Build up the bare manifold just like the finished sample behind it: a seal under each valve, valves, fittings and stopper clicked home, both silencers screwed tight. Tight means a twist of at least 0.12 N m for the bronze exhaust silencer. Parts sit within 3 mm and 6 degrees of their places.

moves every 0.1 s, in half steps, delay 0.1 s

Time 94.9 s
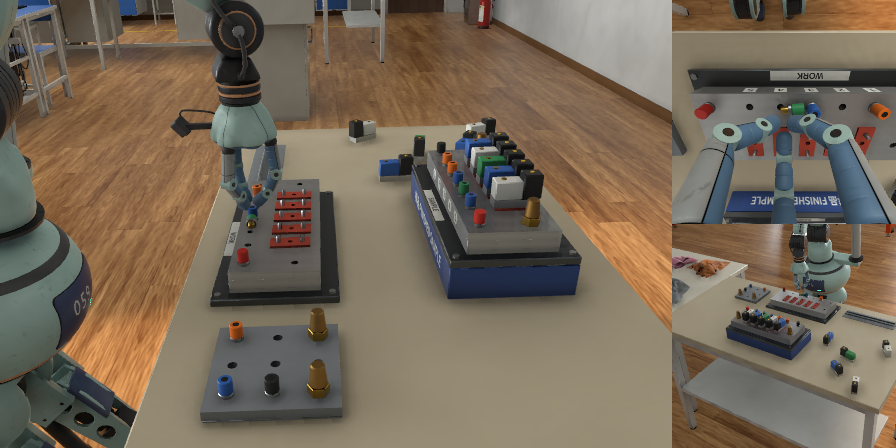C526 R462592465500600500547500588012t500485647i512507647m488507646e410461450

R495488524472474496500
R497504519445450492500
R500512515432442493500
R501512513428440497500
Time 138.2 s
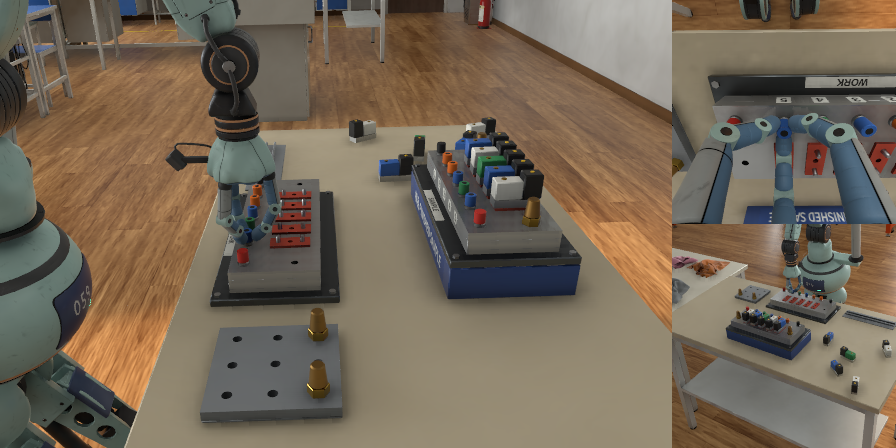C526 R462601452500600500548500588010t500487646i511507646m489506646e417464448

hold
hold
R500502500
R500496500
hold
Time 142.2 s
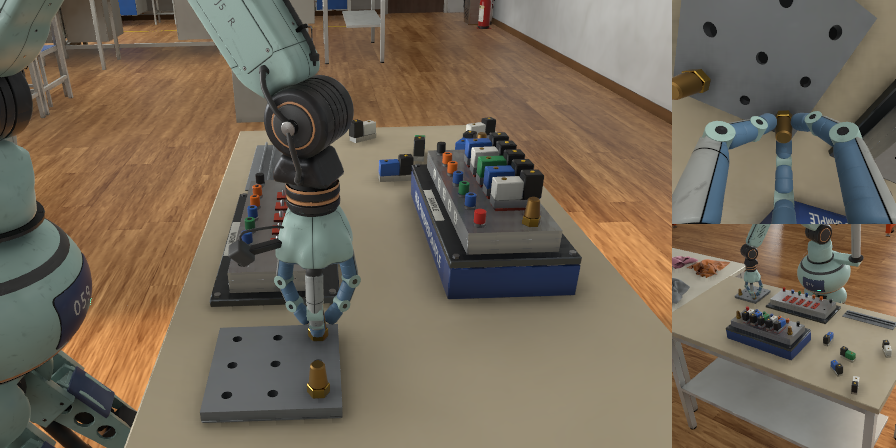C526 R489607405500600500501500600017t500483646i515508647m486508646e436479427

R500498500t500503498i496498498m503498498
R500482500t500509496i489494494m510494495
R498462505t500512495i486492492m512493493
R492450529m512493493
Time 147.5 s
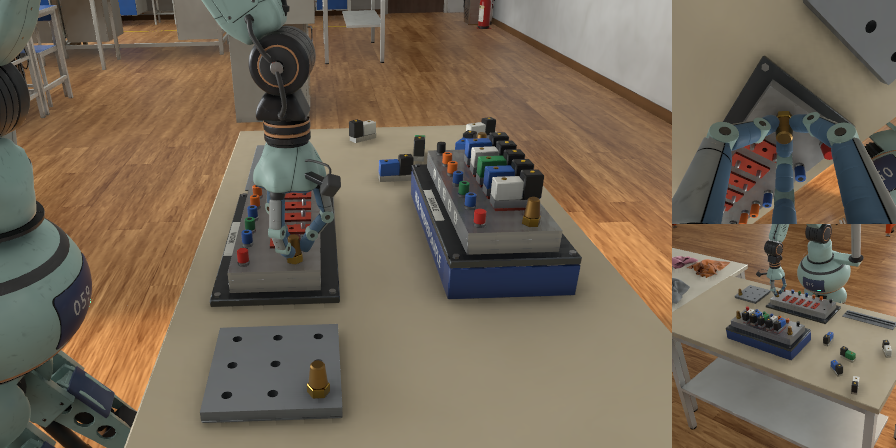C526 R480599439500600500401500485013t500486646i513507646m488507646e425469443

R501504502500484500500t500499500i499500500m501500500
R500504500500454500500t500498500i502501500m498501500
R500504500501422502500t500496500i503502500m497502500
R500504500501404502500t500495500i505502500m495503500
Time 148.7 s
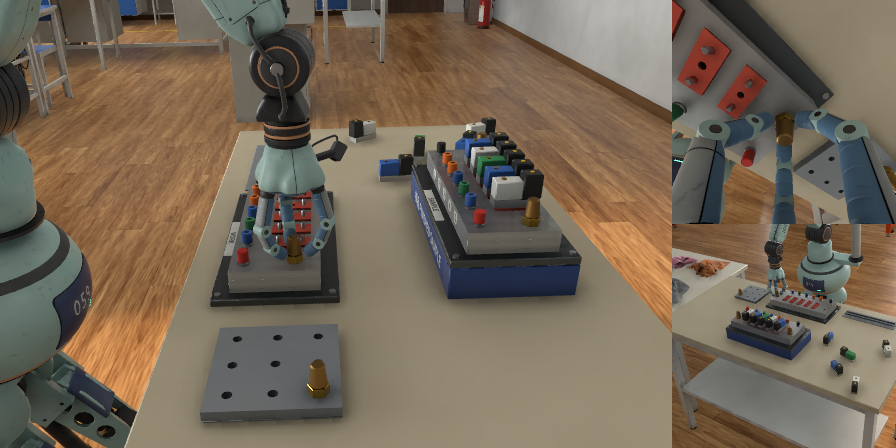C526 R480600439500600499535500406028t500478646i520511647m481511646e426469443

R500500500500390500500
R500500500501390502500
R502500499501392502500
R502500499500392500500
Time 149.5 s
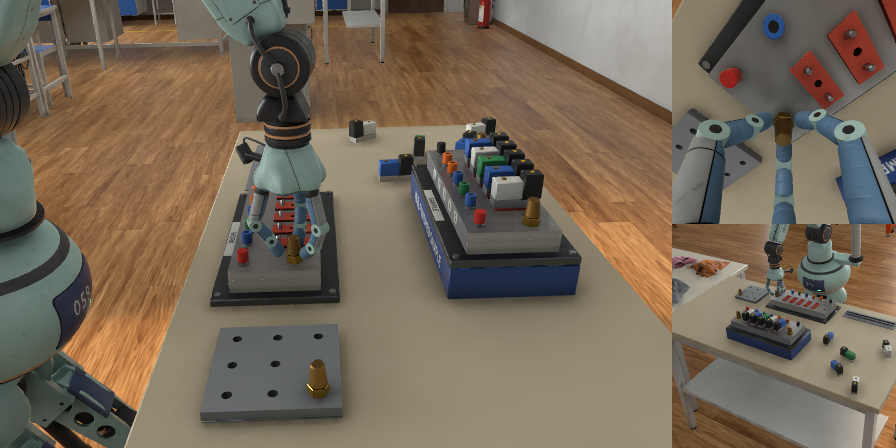C526 R480600439500600500591500542028t500478646i519511646m481511646e426469443

R500500500500392500500
R500500500500394500500
R500500500500392500500
R500500500500390500500
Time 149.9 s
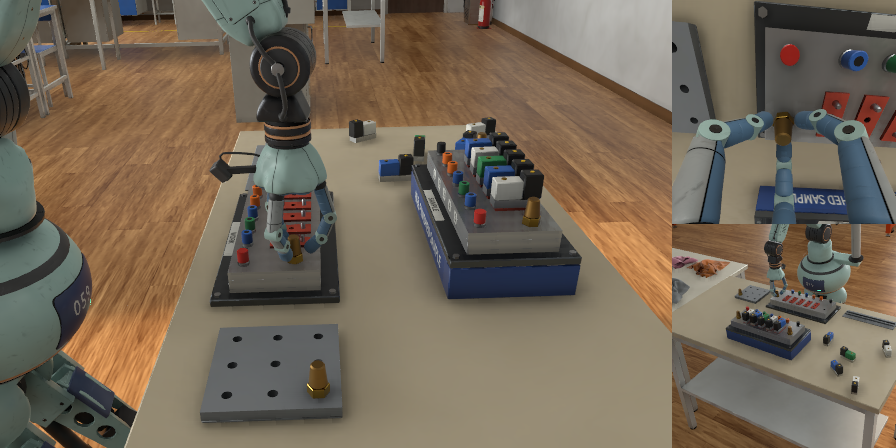C526 R480600439500600500531500595028t500478646i519511646m481511646e426469443

R500500500500390500500
R500500500500392500500
R500500500500392500500
R500500500500392500500
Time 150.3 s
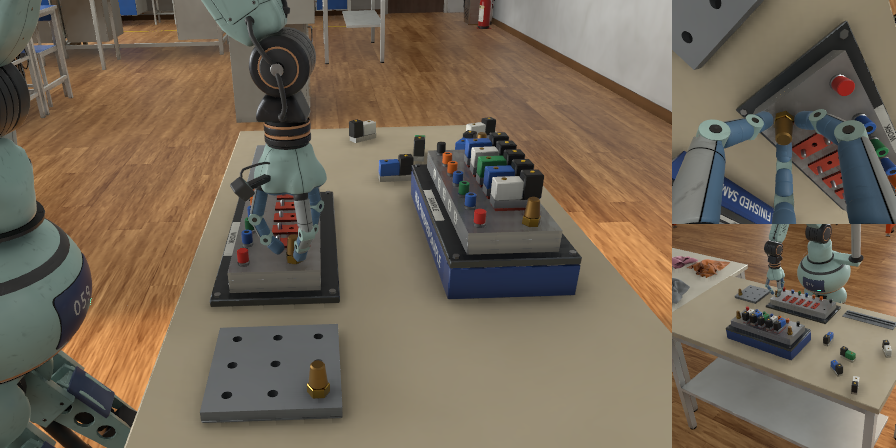C526 R480600439500600500450500587028t500478646i519511646m481511646e426469443

R500500500498400501500
R500500500498436501500
hold
hold
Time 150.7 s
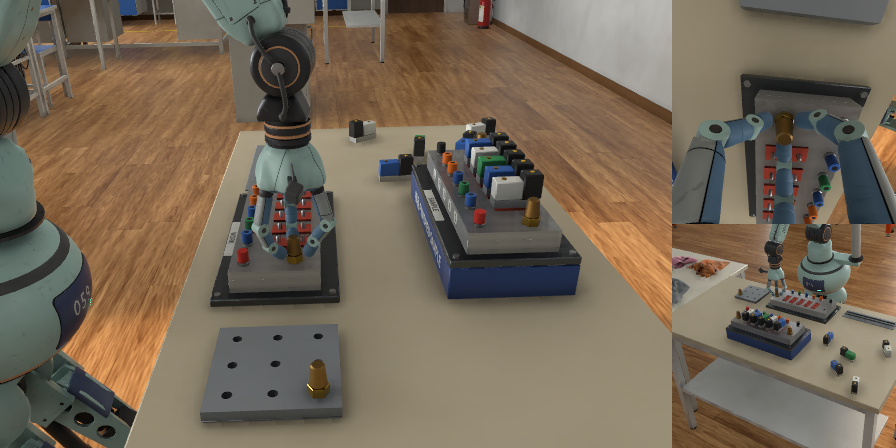C526 R480600439500600499407500536028t500478646i519511646m481511646e426469443

hold
Rt500504500i496498500m503498500
hold
Rt500504500i496498500
Rt500504500i496498500m503498500
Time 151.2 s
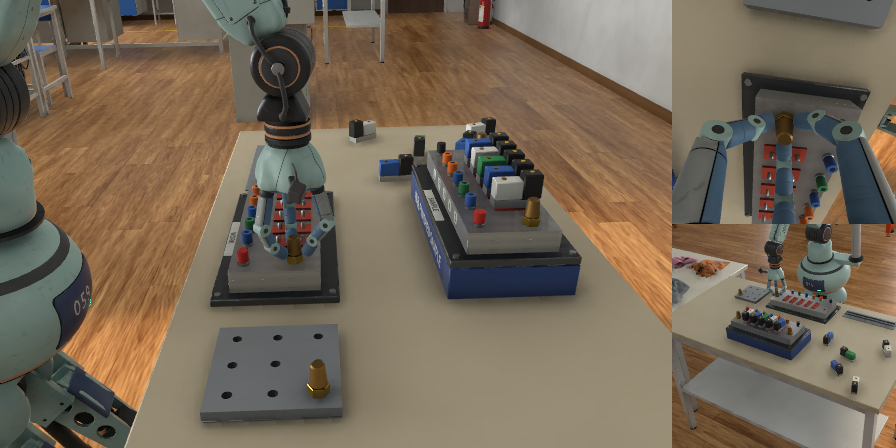C526 R480600439500600499406500535023t500481646i516510647m483510646e426469443

Rt500504500i496497500m503498500
Rt500504501i499500500m503498501
R500502500500514500500t500499500i500500499m503498500
R500502500500540500500m504498500
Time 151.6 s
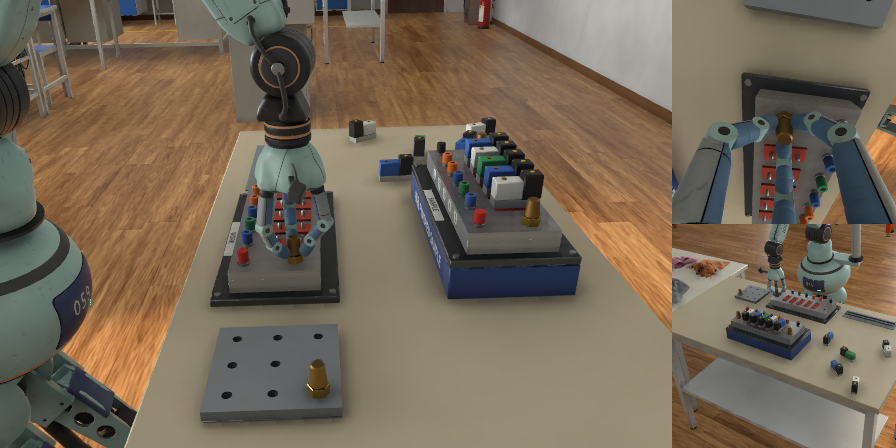C526 R480599439500600499406500535017t500484647i514508647m486508646e426469443

R500502500500568500500t500506497i492495496m506497497
R500500500502588499500t500512495i486492494m510494494
R500500500500600500500t500514494i484491492m511491492
R500500500500604500500t500514494i483492492m512490492
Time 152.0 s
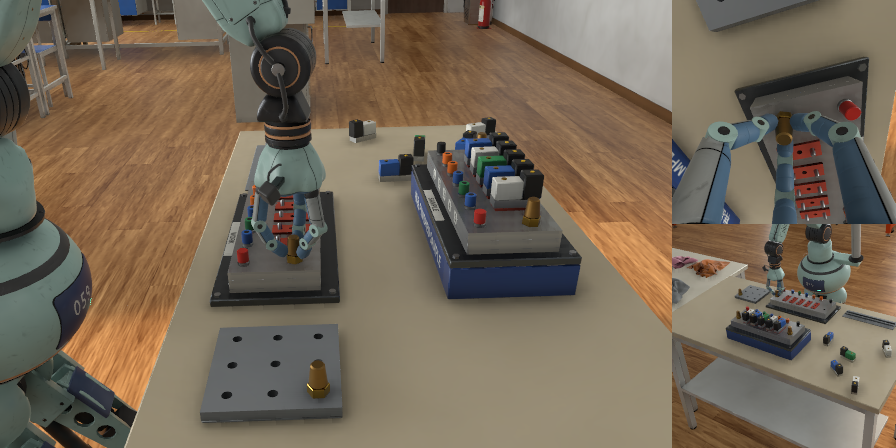C526 R480600439500600500432500574015t500484647i514507646m488509646e426469443

R500500500499604498500t500515493i482491490m514489490
R500500500499604498500m514488490
R500500500500604500500i482490490
R500500500500604500500
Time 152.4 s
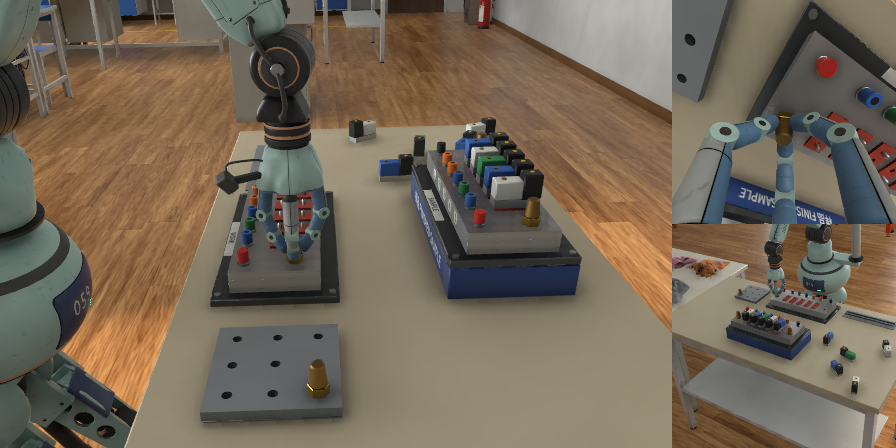C526 R480600439500600499505501600014t500485647i513507646m488508646e426469443

R500500500500602500500
R501500502500604500500
R500500500499606498500
R498500501499604498500
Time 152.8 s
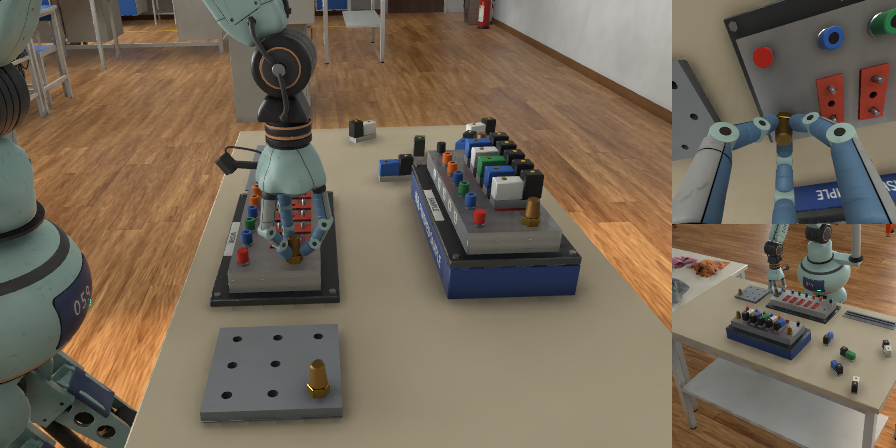C526 R480600439500600499574501567014t500485647i513507646m488508646e426469443

R498500501499604498500
R500500500500604500500
R501500502502604499500
R500500500499604498500t500515492i483490490m515487489
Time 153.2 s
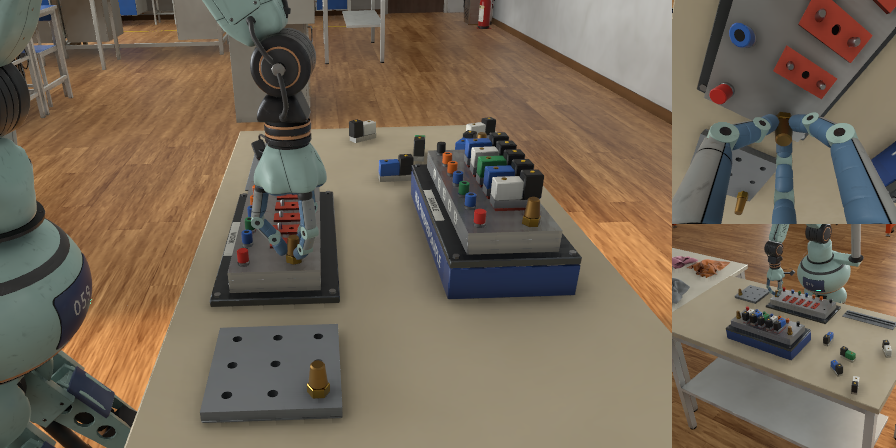C526 R480600439500600499600500494014t500485647i512507646m487508646e426469443

R500500500499604498500
R501500502500606500500
R501500502500606500500
R501500502499604498500
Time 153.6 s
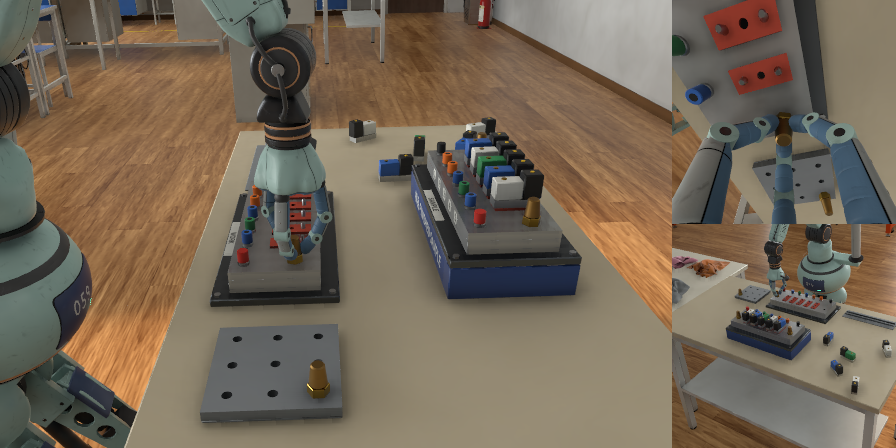C526 R480600439500600500566500425013t500485646i512508646m487508646e426469443

R498498501499604498500
R500498500500604500500
R501500502500604500500
R501500502499604498500
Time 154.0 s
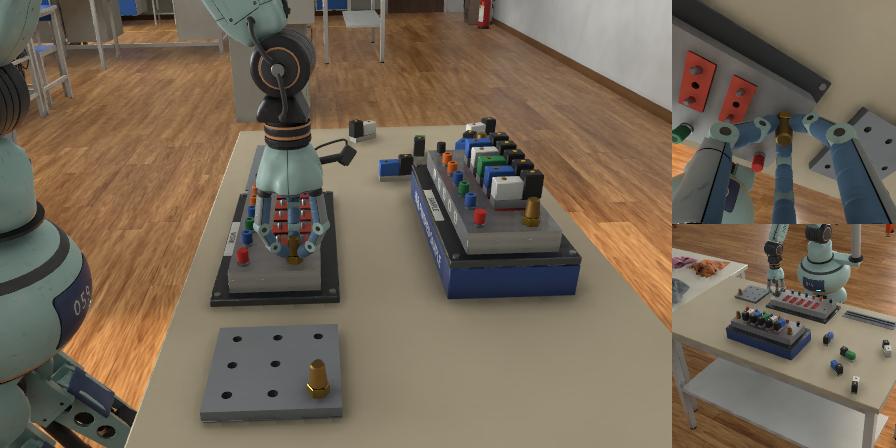C526 R480600438500600500492500400013t500485646i512508647m487507646e426469443

R501498502499604498500
R501498502500604500500
R501500502500604500500
R501500502500604500500
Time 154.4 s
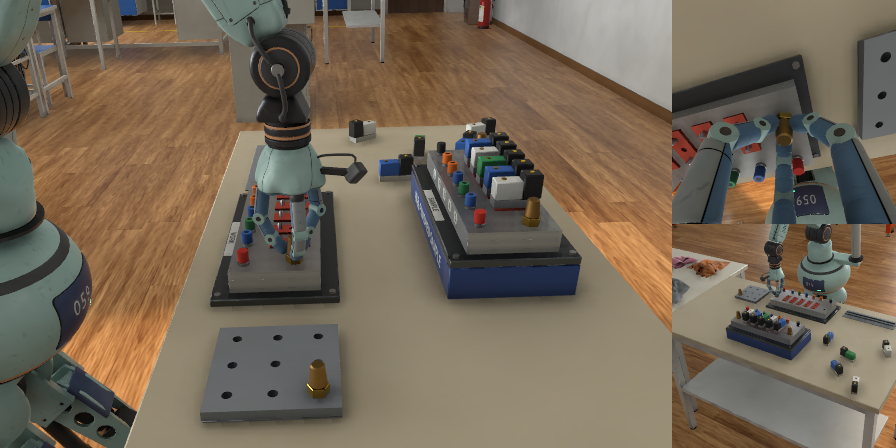C526 R480600439500600500424500435013t500485646i513508647m487507646e426469443

R501498502500580500500
R501498502500538500500
hold
hold
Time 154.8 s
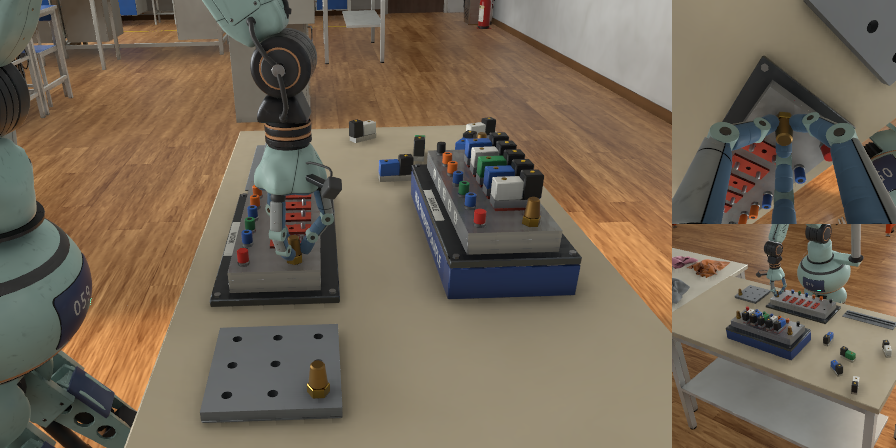C526 R480600439500600500401500486013t500485646i513507647m487507646e426469443

R501500502500494500500t500511495i487492493m511490493
R500500500500482500500t500504498i495497498m504497498
R500500500500452500500t500499500i501500500m499501500
R501500502500422500500t500497500i503501500m498502500
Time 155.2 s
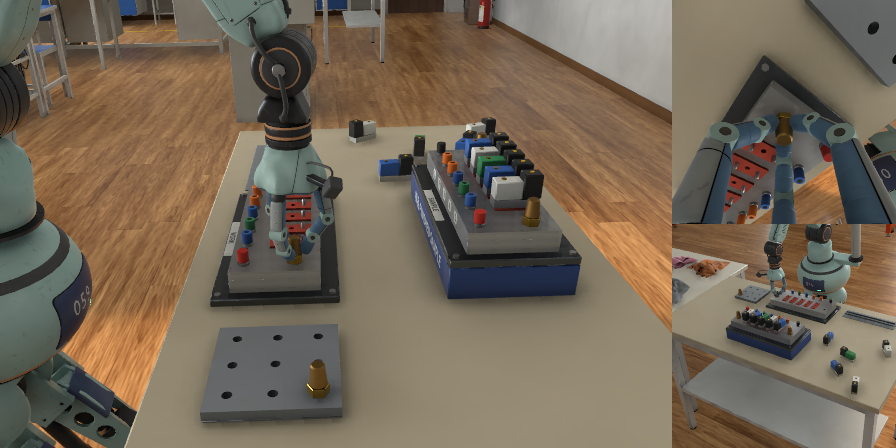C526 R480600439500600500402500481014t500485647i513508647m487507646e426469443

R501500502500404500500t500495500i505502500m496503500
R500500500500398500500t500494500i506502499m495504500
R500500500500398500500t500496500m496502500
R500500500501400502500i502501500
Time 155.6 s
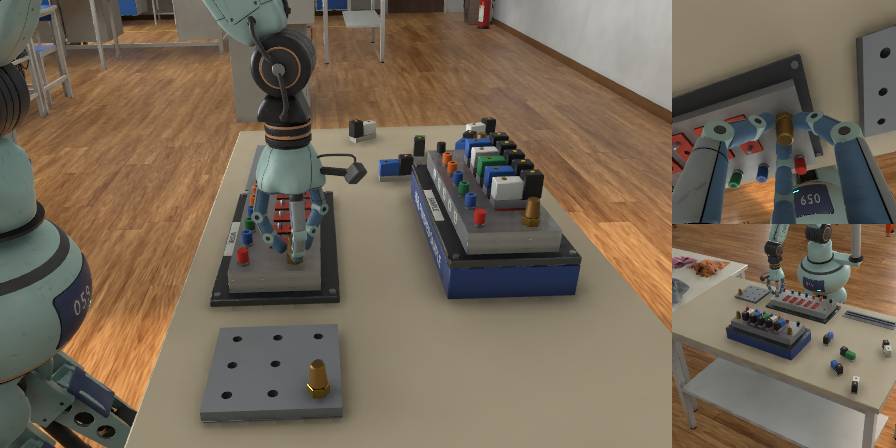C526 R480600439500600499435499424024t500480647i517510647m483510646e426469443

R500500500501398502500
R500500500500398500500
R500500500500398500500
R500500500501398502500
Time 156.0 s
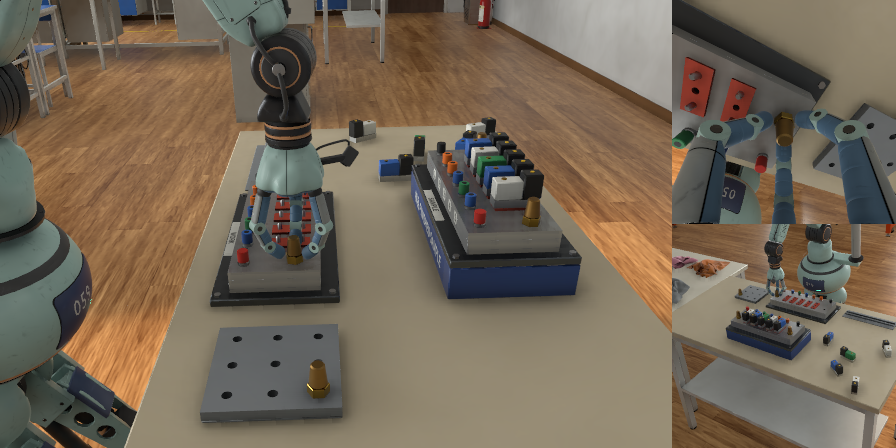C526 R480600439500600499506499400028t500478647i520511647m481511646e426469443

R500500500501398502500
R500500500501398502500
R500500500500400500500
R500500500500400500500
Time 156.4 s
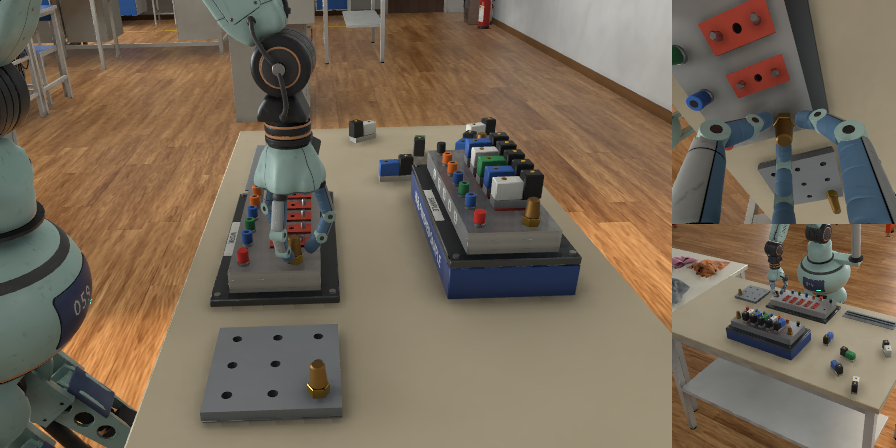C526 R480600439500600499575500434028t500478647i519511647m481511646e426469443

R500500500501400502500
R500500500501398502500
R500500500500396500500
R500500500500396500500
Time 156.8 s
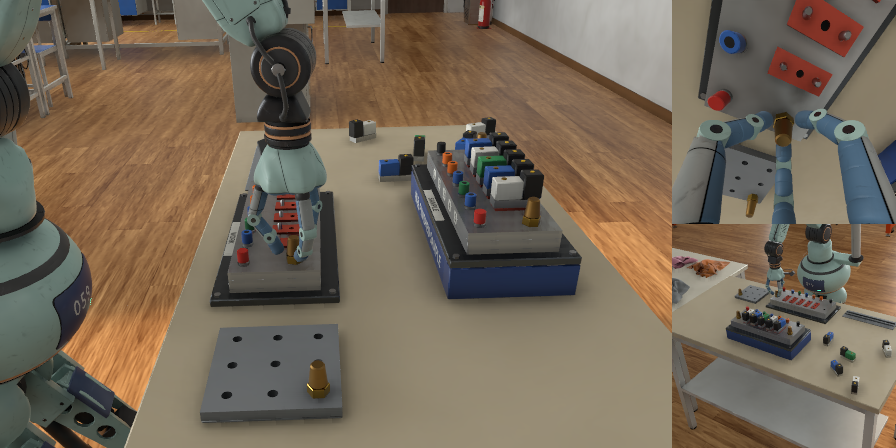C526 R480600439500600499600500504028t500478647i519511647m481511646e426469443

R500500500501398502500
R500500500501398502500
R500500500500398500500
R500500500500398500500
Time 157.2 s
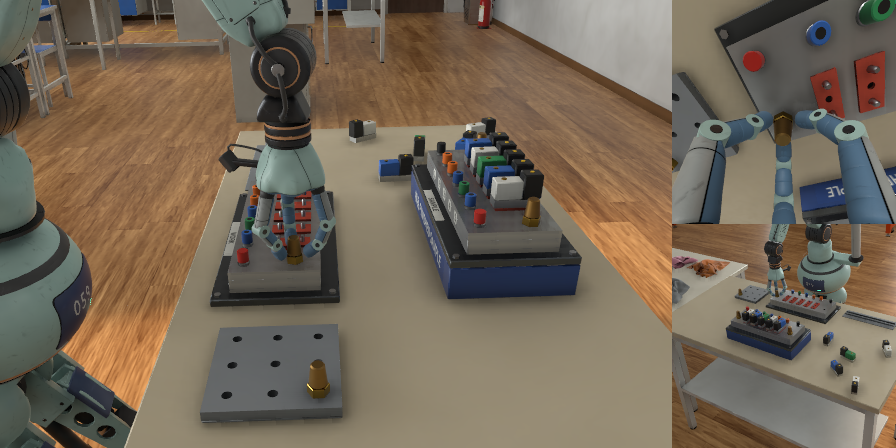C526 R480600439500600500568500573028t500478647i519511647m481511646e426469443

R500500500500400500500
R500500500500398500500
R500500500500398500500
R500500500500398500500
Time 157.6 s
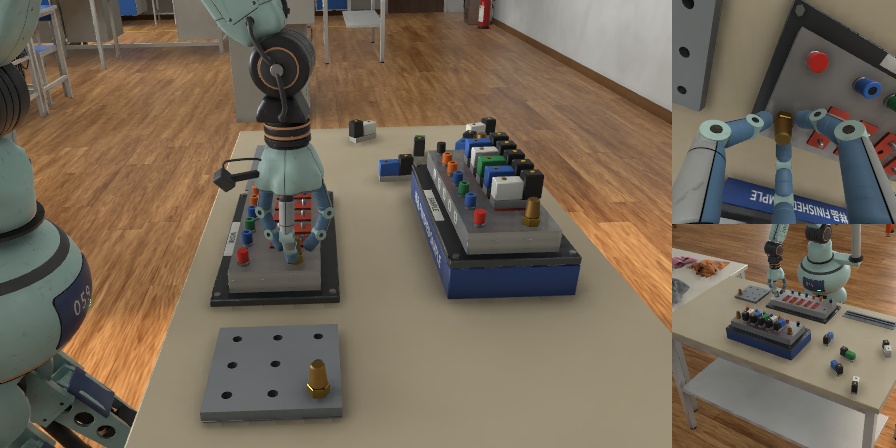C526 R480600439500600500497500600028t500478647i519511647m481511646e426469443

R500500500500400500500
R500500500498400501500
R500500500498398501500
R500500500501406502500
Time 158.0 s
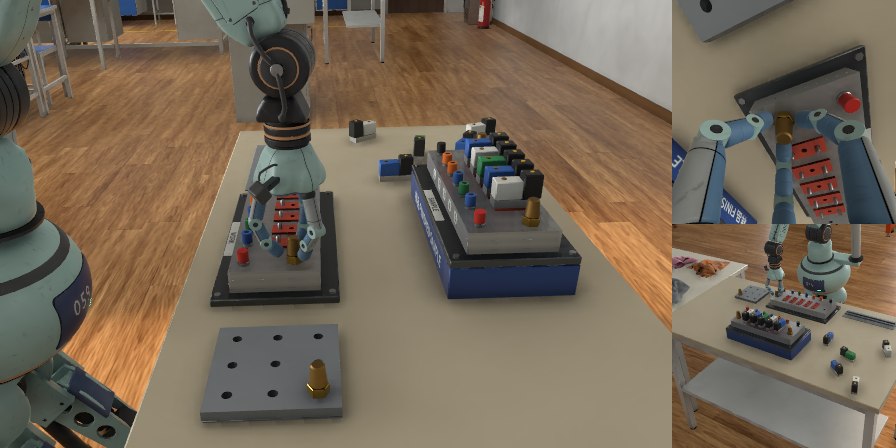C526 R480600439500600499428501569028t500478647i519511647m481511646e426469443

R500500500501440502500
R500500500500480500500
hold
hold
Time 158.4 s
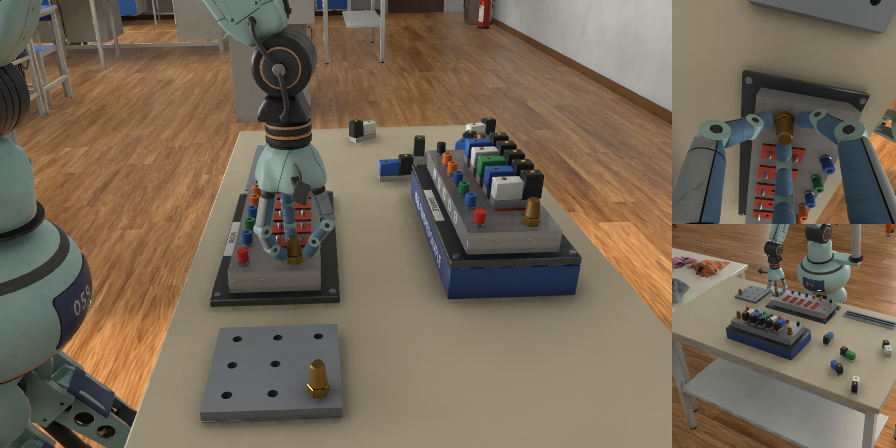C526 R480600439500600499405500530028t500478647i519511647m481511646e426469443

Rt500505500i495497500m504498501
hold
Rt500505500i495497500m504498500
Rt500505500i495497500m505497500
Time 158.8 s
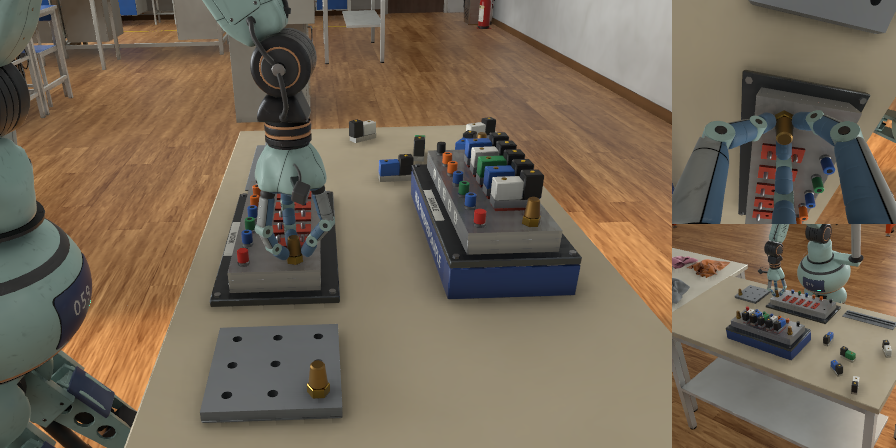C526 R480600439500600499405500530021t500482647i516509647m484509647e426469443

Rt500505500i499500500m505497500
Rt500500499i499500499m505497500
R500502500500514500500t500503499i496498498m502499499
R500502500500540500500t500508496i489493495m508495495
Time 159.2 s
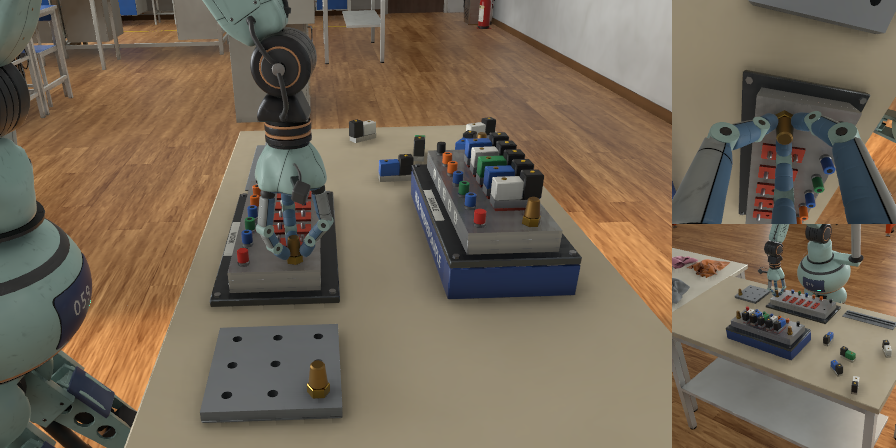C526 R480600439500600499405500532017t500484647i515509647m487507648e426469443

R499500498500568500500t500512495i484491492m513492492
R499500498500590500500
R500500500499600498500t500512495i485492492m514492492
R500500500499604498500t500513493i483491490m515491490
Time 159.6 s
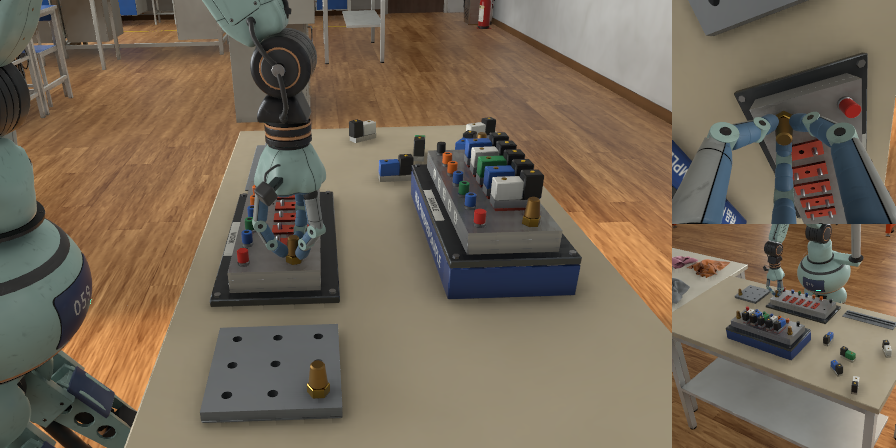C526 R480600439500600500437500577014t500485647i513507647m488507647e426469443

R500500500500604500500t500515493i482490489m517490489
R500500500500606500500i481489489
R498500501500606500500
R498500501500604500500m517489489
